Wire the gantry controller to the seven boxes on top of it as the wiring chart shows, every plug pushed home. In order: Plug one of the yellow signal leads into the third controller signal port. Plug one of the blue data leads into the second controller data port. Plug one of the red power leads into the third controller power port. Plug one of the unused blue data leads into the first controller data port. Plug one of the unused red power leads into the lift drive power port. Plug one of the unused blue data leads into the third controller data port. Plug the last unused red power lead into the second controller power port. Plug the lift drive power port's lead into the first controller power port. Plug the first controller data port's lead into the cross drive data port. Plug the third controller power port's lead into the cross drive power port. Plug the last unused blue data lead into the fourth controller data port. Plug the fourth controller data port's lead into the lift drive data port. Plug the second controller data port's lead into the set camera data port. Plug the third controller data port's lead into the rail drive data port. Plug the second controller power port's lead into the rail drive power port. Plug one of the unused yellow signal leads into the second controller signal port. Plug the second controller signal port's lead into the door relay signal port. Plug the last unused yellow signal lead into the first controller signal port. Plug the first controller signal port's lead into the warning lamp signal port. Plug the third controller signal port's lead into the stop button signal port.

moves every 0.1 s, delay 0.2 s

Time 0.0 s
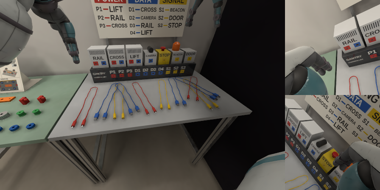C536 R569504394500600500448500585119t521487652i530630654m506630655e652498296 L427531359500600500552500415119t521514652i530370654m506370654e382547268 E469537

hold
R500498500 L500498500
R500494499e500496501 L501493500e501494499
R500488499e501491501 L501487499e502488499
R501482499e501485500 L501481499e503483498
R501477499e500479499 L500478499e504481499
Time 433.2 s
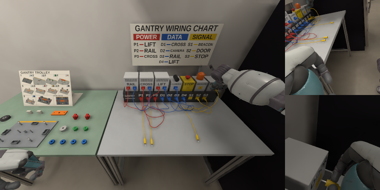C536 R648616419500594535600498506000t526543634i527569636m508556578e648565286 L398616273514597478414501448012t524465633i526419636m509446593e336539170 E500537

R501500503
R500499502
Rt502511495i501490494m500500501
Rt503513494i502488493
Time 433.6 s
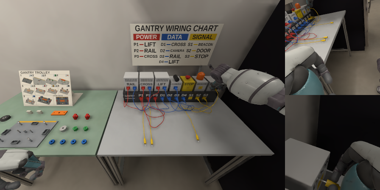C536 R648616420500594535600498506000t526543633i528569636m508556578e647565286 L398616273514597478414500448012t524465633i526419636m509446593e336539170 E500537

Rt503515493i502487492
Rt503518491i503484490
R500500499t504519490i504483489
R500500497
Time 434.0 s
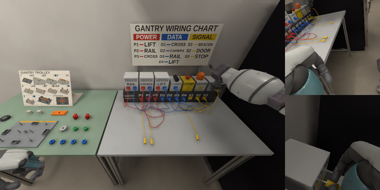C536 R648615420500594535600498506000t526543634i527569636m508556579e647565286 L398616273514597478414501448012t524465633i526419636m509446593e336539170 E500537

R500501496t503517491
R501502496t502513493i502488493m500500499
R503504498t502509495i502492495
R504505500
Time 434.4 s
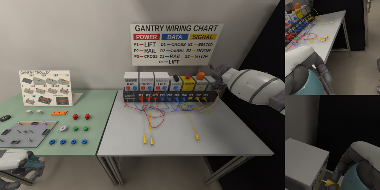C536 R648616418500594535600498506000t526543634i527569636m508556579e648565285 L398616273514597478414501448012t524465633i526419636m509446593e336539170 E500537

R503504502
R501502504t501509496
R500500505
R499499504
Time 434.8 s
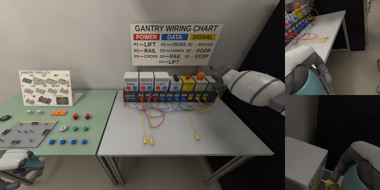C536 R649617418500594535600498506000t527543633i528570636m508556578e648566285 L398616273514597478414500448012t524465633i526419636m509446593e336539170 E500537

hold
Rt502511495i502490495m500500501
Rt502513493i502488493
Rt502514492i502486492
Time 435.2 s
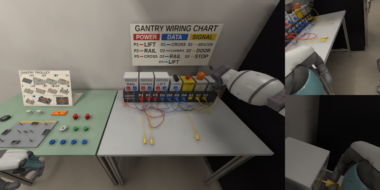C536 R649617420500594535600498506000t526543633i528570636m508556578e647566286 L398616273514597478414501448012t524465633i526419636m509446593e336539170 E500537

R499500502t502516492i502484491
R499500501t503519490i503482489
R500500499
R500500495
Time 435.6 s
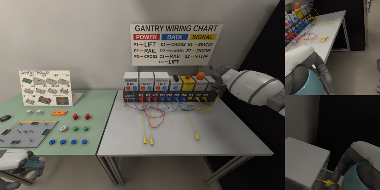C536 R649617420500594535600498506000t526543633i527570636m508556579e647566286 L398616273514597478414501448012t524465633i526419636m509446593e336539170 E500537

R499501489t502517491i502483490
R499500484t502513493i501487492m500500499
R501500483t501509495i500491495
R501500484
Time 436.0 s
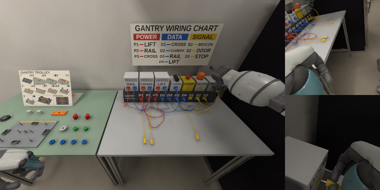C536 R648617417500594535600498506000t526543634i529570636m508556579e649566284 L398616272514597478414500448012t524465633i526419636m509446593e336539169 E500537

R500500488
R500500492i502492496
Rm500500501
hold
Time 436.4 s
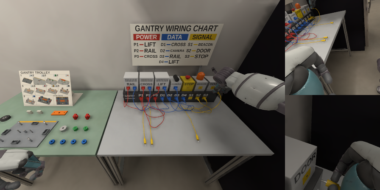C536 R649617411500593536600498506000t526543633i527569636m508556578e652566279 L398616273514597478414501448012t524465633i526419636m509446593e336539170 E500537

hold
R499500505496501500500e494496510
R499499510494501500500
R497498515493502500500i501491495
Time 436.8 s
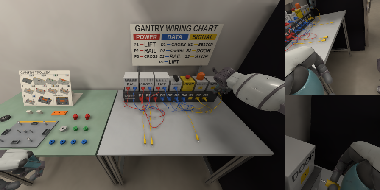C536 R649618410500594535600498506000t526543633i528570636m508556579e652565280 L398616273514597478414501448012t524465633i526419636m509446593e336539170 E500537

R497499513493502500500
R497498509495501500500
hold
R501500499i501492495
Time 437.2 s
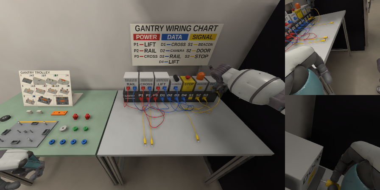C536 R648617415500597525600499503000t526543633i527569636m508556579e646564288 L398616272514597478414500448012t524465633i526419636m509446593e336539169 E500537

hold
hold
hold
R500500503
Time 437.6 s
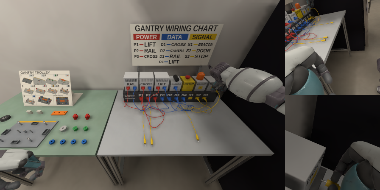C536 R648617415500597525600499503000t526543633i527570636m508556579e646564288 L398616273514597478414500448012t524465633i526419636m509446593e336539170 E500537

R500500505
R500500506
R499500506
R499500507
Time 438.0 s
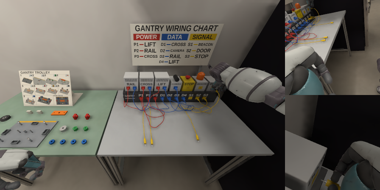C536 R648617417500597525600499503000t526543633i527570636m508556579e645565289 L398616273514597478414500448012t524465633i526419636m509446593e336539170 E500537

R500500507
R501500506
R501500505501500500500
R500500504
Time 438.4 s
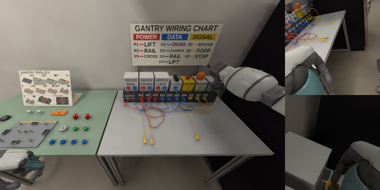C536 R648617419500597524600499503000t526543633i527570636m508556579e643565291 L398616273514597478414500448012t524465633i526419636m509446593e336539170 E500537

hold
Ri502490495
Rt501512494i502489494
Rt500514493i503486491
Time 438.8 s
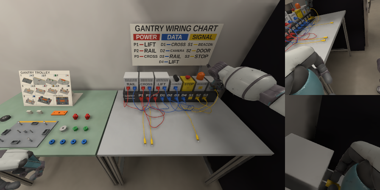C536 R648617421500597525600499503000t526543633i527570636m508556579e642565292 L398616273514597478414500448012t524465633i526419636m509446593e336539170 E500537

R499500503t501516492i504484490
R499500505t501517491i504482489
R498500507t502518490
R498500507
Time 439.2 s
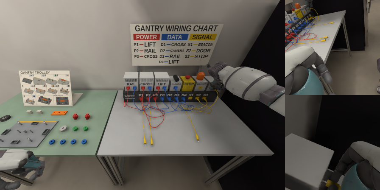C536 R648617421500597525600499503000t525543633i527570636m508556579e642565293 L398616273514597478414501448012t524465633i526419636m509446593e336539170 E500537

R498500507
R498500508
R499500509
R499500510
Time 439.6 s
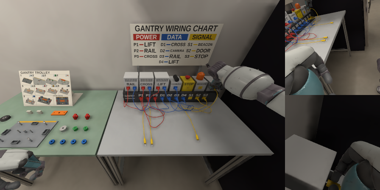C536 R648617423500597525600499503000t524544633i527570636m508556579e640565295 L398616273514597478414501448012t524465633i526419636m509446593e336539170 E500537

R498500510
R498500510
hold
hold
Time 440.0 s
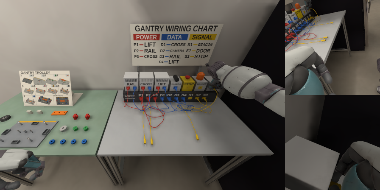C536 R648617425500597525600499503000t522544633i527570637m508556579e639565297 L398616273514597478414501448012t524465633i526419636m509446593e336539170 E500537

hold
Rt503509496i502490495
R498500506t501500500i500499500
R498500505t500499500i500501500
hold
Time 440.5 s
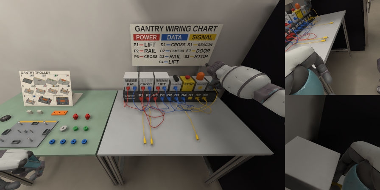C536 R648617425500597526600499503000t520544633i527570637m508556579e639565297 L398616273514597478414501448012t524465633i526419636m509446593e336539170 E500537

Rt500499500i500501500
Rt500498500i500501500
Rt500495500i499505499m500500501
Rt502493500i499509498m500499506
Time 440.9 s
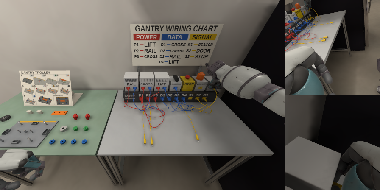C536 R647617425500597526600499503001t521542633i527572637m508556579e639565296 L398616273514597478414501448012t524465633i526419636m509446593e336539170 E500537

Rt503496500i499509498m500498509
Ri499508499m500498509
R502499503i499506500m500500507
R502496501m500501505
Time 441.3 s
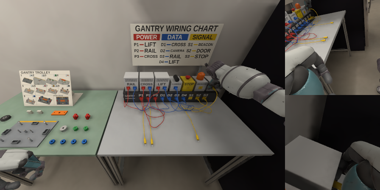C536 R647617425500597526600499503009t523537633i526579634m508554587e639565296 L398616273514597478414501448012t524465633i526419636m509446593e336539170 E500537

R502492498m500501504
R501488488t501502499i500499500m500500502
R499485477499499500500t501505499i501494499m500500497
R496484466500498500500t501508498i501491498
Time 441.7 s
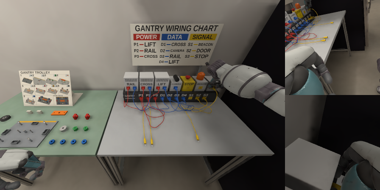C536 R647614423500597526600499503011t524537633i526583634m508554592e640564294 L398616272514597478414500448012t524465633i526419636m509446593e336539169 E500537

R492485460500495500500t501506498m500500496e529493465
R480492459501487501500t500494502i500503502m500500503e532493457
R467499460502479501500i499505502m500500503e531494454
R456506463503473502500t499492502i499505502e528496453
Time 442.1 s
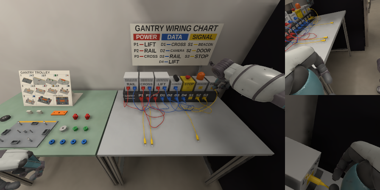C536 R644608410500596526600498509000t525544631i527575633m509554588e649563285 L398616272514597478414501448012t524465633i526419636m509446593e336539170 E500537

R450509467503470503500m500500502e524495456
R448511469503467503500
R449511470503466504500
R450510472503466505500
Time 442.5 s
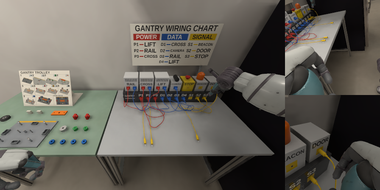C536 R623611394486595528586498551012t524536633i526581635m509554593e662560263 L398616272514597478414501448012t524465633i526419636m509446593e336539170 E500537

R450508474502466505500
R450509476502465505500
R449509478502465506500
R451507481501466506500e503496492
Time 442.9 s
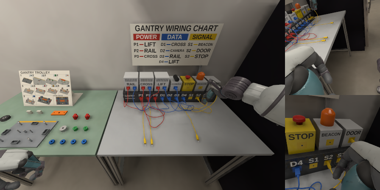C536 R604615384471593521557499582012t524536633i526581635m509554593e666559253 L398616273514597478414501448012t524465633i526419636m509446593e336539170 E500537

R452505482500466506500
R452503483500466506500
R450505483500466506500
R449505483499466506500
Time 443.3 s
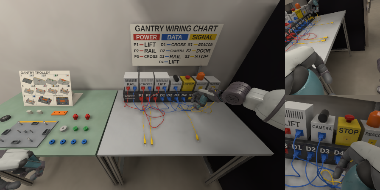C536 R580618374458591502505500600012t524536633i526581635m509554593e667559251 L398616273514597478414501448012t524465633i526419636m509446593e336539170 E500537

R449507482498466506500
R448510481498466506500e485517531
R447513480497466506500e480521536
R447514480496466505500e474525542
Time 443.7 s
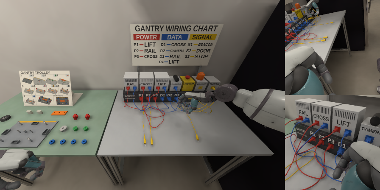C536 R559621365456588479458500591012t524536633i526581635m509554593e662565261 L398616273514597478414500448012t524465633i526419636m509446593e336539170 E500537

R445515481496466504500e468528545
R444518479496466504500e463529548
R444519477496466503500e458527548
R447521474495466502500e454526547
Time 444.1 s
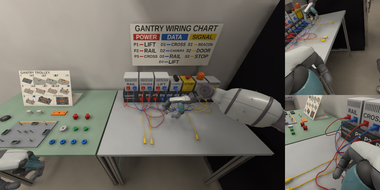C536 R540626356465584459424501565012t524536633i526581635m509554593e653573274 L398616273514597478414500448012t524465633i526419636m509446593e336539170 E500537

R452520474495466502500e451523544
R463525475496469501500e454522537
R474526479498473501500e461518528
R487522485499481500500
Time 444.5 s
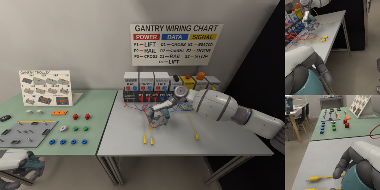C536 R520634345487581442402500522012t524536633i526581635m509554593e635583293 L398616273514597478414500448012t524465633i526419636m509446593e336539170 E500537

R495513492499489500500
hold
R500502499
hold
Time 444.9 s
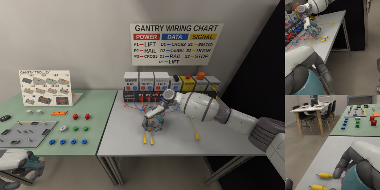C536 R516642339501579439400500498012t524536633i526581635m509554593e623589301 L398616272514597478414500448012t524465633i526419636m509446593e336539170 E500537

hold
R498501495
R497502489
R496504479501500500500
R496507473
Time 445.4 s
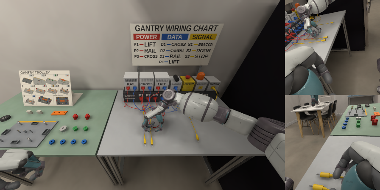C536 R515642338501579439400500498012t524536633i526581635m509554593e624589300 L398616272514597478414500448012t524465633i526419636m509446593e336539170 E500537

R498513477
R500518485e505505493
R505516493
R510510499
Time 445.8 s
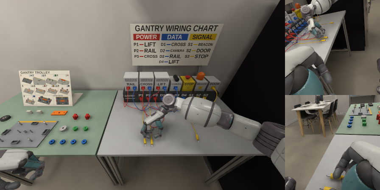C536 R514647329501580440400500498012t524536633i526581635m509554593e627592297 L398616273514597478414501448012t524465633i526419636m509446593e336539170 E500537

R512507501
R509507501
R505506500
R502505500
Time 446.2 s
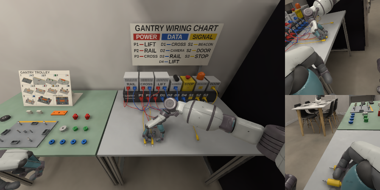C536 R518651328501580440400500498012t524536633i526581635m509554593e629592294 L398616272514597478414501448012t524465633i526419636m509446593e336539170 E500537

hold
hold
R500502500
Rt499500501
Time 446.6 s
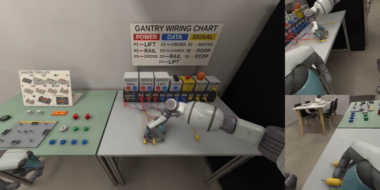C536 R519652328501580440400500498012t525536632i526581635m509554593e629593294 L398616273514597478414501448012t524465633i526419636m509446593e336539170 E500537

Rt499501501i500499500
Rt499504501i500495500
hold
Ri500495500
Rt499502500i501495500
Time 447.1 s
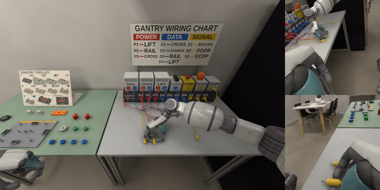C536 R519652328501580440400500498009t525537633i526578635m509554593e629593294 L398616273514597478414500448012t524465633i526419636m509446593e336539170 E500537

Ri501495500
R500501500t499502500i501495500
Rt499503500i500498500
Rt499502499i500497498
